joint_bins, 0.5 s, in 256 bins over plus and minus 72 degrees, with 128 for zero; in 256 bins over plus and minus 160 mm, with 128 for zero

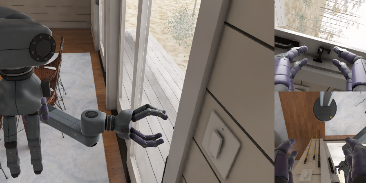R joints -9 146 31 117 -35 77 131, 425 -137 1419, -1 1 -100, -1 100 1, 151, tips 22 -87 176, 22 87 176, -22 87 176, -22 -87 176. L joints 31 31 -51 92 -42 -32 -80, 835 46 1249, 98 -20 -4, 8 21 97, 79, tips 22 49 176, 22 -49 176, -22 -50 176, -22 50 176. Torso joints 854. Camera 550 -587 1831, 23 81 -53, 97 -23 8

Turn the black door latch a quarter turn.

128 128 128 128 128 128 128 255 128 128 128 128 128 128 128 128 128 128 128 128 117 139 129 147 127 121 128 135 128 128 128 128 128 128 128 128 128 128 128 128 128
